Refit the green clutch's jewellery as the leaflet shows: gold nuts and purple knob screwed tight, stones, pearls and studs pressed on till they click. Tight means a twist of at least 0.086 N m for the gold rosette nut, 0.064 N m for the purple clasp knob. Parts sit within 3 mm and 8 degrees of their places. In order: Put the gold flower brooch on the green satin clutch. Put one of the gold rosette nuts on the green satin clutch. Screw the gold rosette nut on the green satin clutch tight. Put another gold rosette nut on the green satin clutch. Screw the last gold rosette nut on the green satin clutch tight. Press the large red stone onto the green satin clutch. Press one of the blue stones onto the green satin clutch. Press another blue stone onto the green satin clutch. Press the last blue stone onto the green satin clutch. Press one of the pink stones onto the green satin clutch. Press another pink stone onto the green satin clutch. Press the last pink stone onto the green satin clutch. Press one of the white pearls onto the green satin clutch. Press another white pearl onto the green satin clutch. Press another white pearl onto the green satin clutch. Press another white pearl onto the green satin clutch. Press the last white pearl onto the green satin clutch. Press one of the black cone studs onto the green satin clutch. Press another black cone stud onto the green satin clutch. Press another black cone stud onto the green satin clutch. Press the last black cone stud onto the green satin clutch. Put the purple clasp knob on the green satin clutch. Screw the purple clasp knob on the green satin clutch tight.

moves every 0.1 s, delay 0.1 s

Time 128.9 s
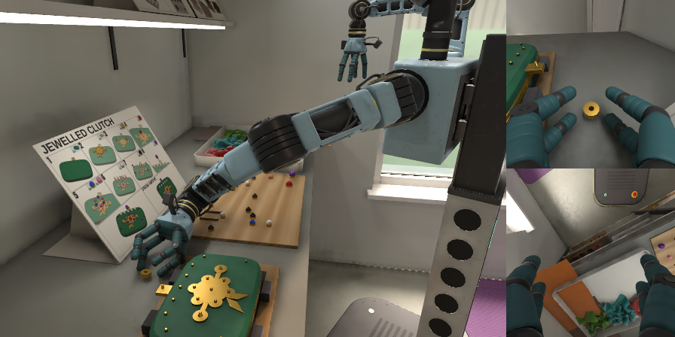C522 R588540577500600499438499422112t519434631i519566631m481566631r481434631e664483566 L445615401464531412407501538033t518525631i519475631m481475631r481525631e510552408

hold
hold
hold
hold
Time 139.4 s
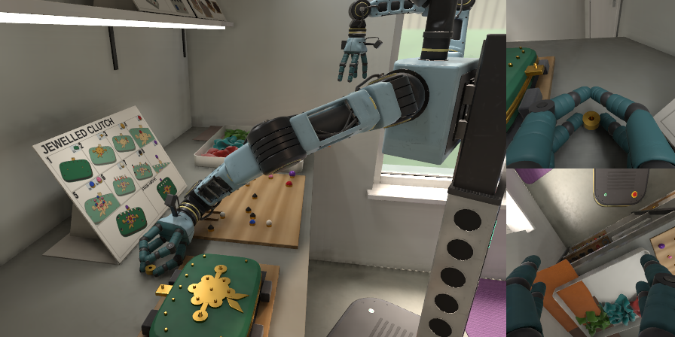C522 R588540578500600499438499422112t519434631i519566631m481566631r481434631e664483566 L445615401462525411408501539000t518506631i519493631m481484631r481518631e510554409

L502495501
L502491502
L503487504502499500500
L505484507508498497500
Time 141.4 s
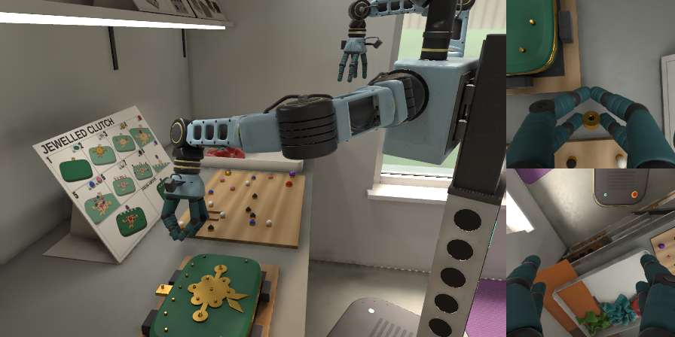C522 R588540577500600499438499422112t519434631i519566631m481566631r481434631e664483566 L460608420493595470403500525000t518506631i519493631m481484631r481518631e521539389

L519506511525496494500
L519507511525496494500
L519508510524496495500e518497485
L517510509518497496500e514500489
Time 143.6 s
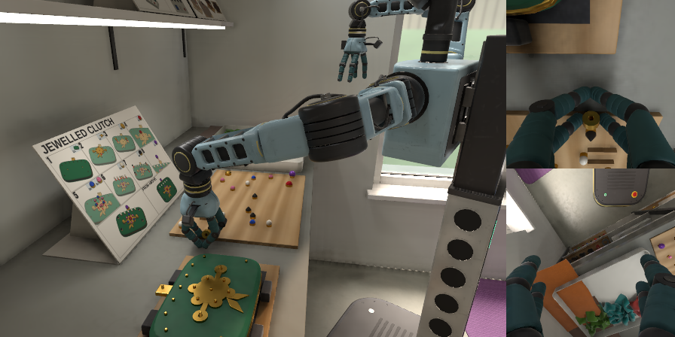C522 R588540577500600499438499422112t519434631i519566631m481566631r481434631e664484566 L470617428503599514402501518000t518506631i519493631m481484631r481517631e530537381

Lt500514501i500487501m500494500r500505500
Lt500519500i500480500m500489500r500510500
Lt500518500i500481500m500488500r500511500
Lm500492500r500510500
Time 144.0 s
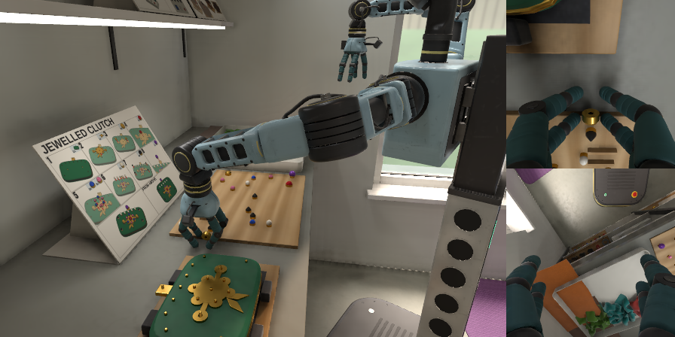C522 R588540577500600499438499422112t519434631i519566631m481566631r481434631e664484566 L470617428503599514402501518024t518521631i519480631m481477631r481522631e530537381

Lr500508500
Li500498500m500499500
hold
hold
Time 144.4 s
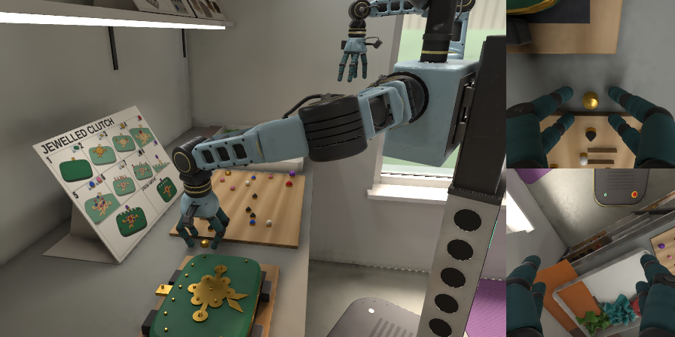C522 R588540577500600499438499422112t519434631i519566631m481566631r481434631e664484566 L470617428503599514402501518039t518528631i519472631m481472631r481531631e530537381

Lr500501501
Lr500500501
Lr500499501
hold
Lr500498500
hold
Lr500497500
Lt500495500i500504500m500505500r500495500
L501499498498500501500
L500498495496500501500i500504500r500494500
L499498491493500501500t500499500i500501500m500501500r500498499
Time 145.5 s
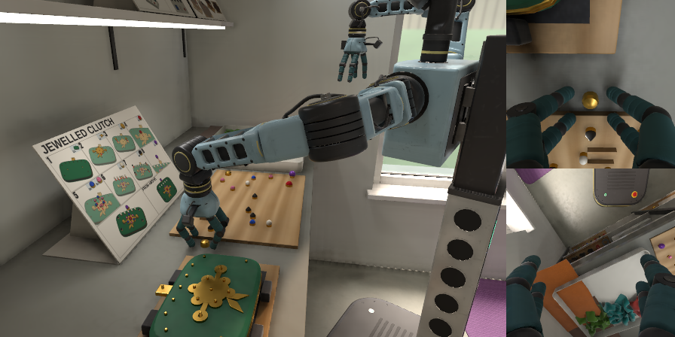C522 R588540577500600499438499422112t519434631i519566631m481566631r481434631e664484566 L470617428503599514402500518034t518525631i519474631m481475631r481528631e530537381

L499499490492500501500t500496499i500505499m500505499r500494498
L499503491491500502500t500499500i500501500m500501500r500497500
L500505494492500502500t500501500
L501506497493500502500r500500501
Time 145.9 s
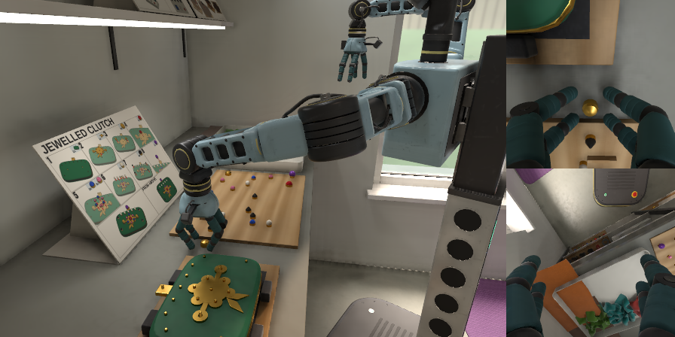C522 R588540577500600499438499422112t519434631i519566631m481566631r481434631e664484566 L469617425502600507402501518027t518521631i519478630m481478631r481523630e529537381

L502504498495500501500t500501500
hold
hold
hold
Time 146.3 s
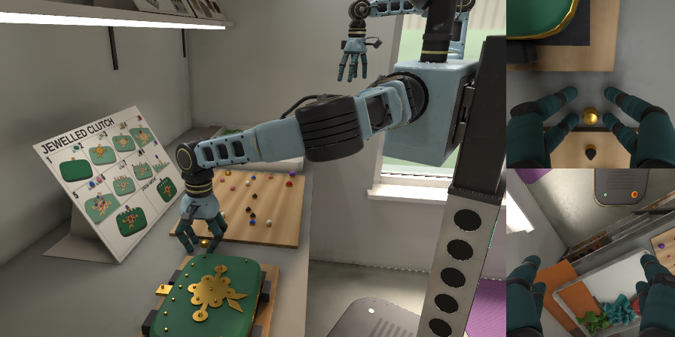C522 R588540577500600499438499422112t519434631i519566631m481566631r481434631e664484566 L469618424500600500402500518030t518523631i519477631m481478631r481523631e529538382

L501500500
hold
hold
L501501500
L501502500
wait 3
L501499500m500499500
L501495500
L501492500
L501490500
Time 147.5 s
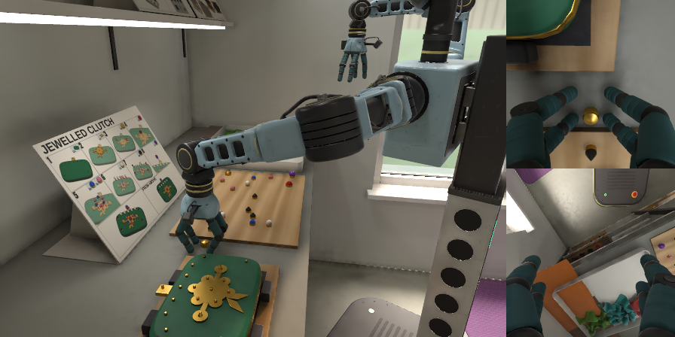C522 R588540577500600499438499422112t519434631i519566631m481566631r481434631e664484566 L469618424500600500402500518029t518523631i519477631m481477631r481523631e529538382

L501492500
hold
hold
hold
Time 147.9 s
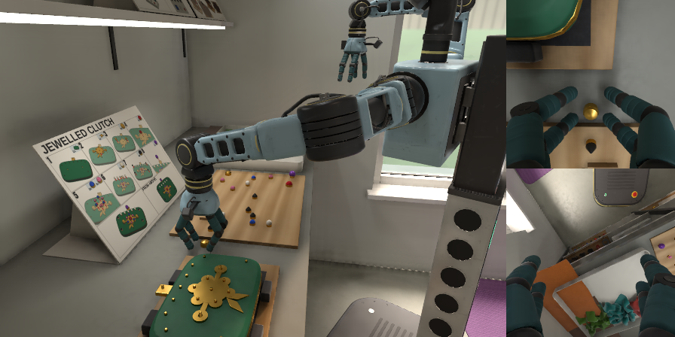C522 R588540577500600499438499422112t519434631i519566631m481566631r481434631e664484566 L469616424500600500402500518029t518523631i519477631m481477631r481523631e529537382

hold
Lt500506502i500493502m500494502r500506501
Lt500518504i500484504m500482504r500516503
Lt500530502i500468502m500466502r500532502
Lt500533499i500467500m500466499r500533500
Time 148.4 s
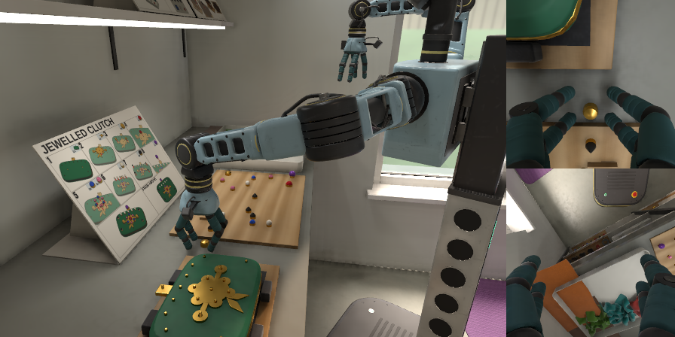C522 R588540577500600499438499422112t519434631i519566631m481566631r481434631e664484566 L469616424500600500402500518042t518530633i519471633m481471633r481528633e529537382

Lt500525497i500475498r500525498
Lt500514497m500487497
Lt500506498i500491497m500492498r500509497
Li500494498r500506498
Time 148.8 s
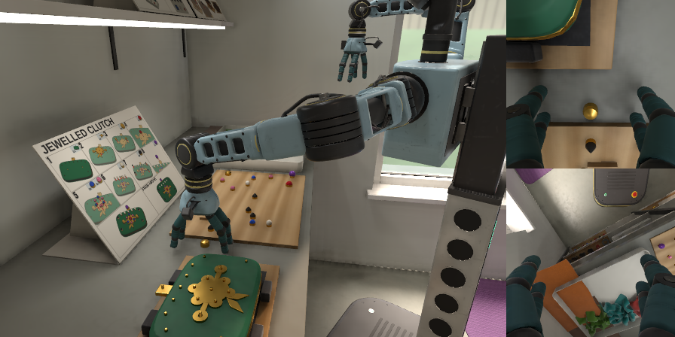C522 R588540577500600499438499422112t519434631i519566631m481566631r481434631e664484566 L469616424500600500402500518108t518564632i519440633m481439632r481560633e529537382

Lt500495500i500503499m500505499r500497499
Lt500488500i500511500m500511500r500489500
Lt500488500i500512500m500511500r500488500
Lt500489500i500511500m500511500r500489500
